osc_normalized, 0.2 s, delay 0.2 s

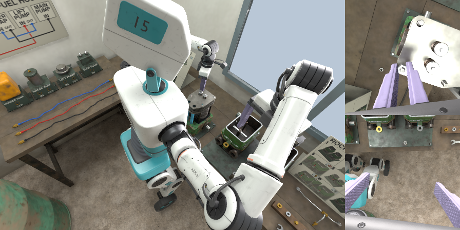R 247 -365 536, 0 0 -100, 0 -100 0, 128. L 406 96 285, 0 0 -100, -78 -63 0, 16. Base. Camera -118 -462 1036, 29 51 -81, 87 -49 1

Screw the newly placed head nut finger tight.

[0.000, 0.000, 0.000, 0.000, 0.000, 0.000, -1.00, 0.000, 0.000, 0.000, 0.000, 0.000, -0.007, 0.51, 0.000, 0.000, 0.000]
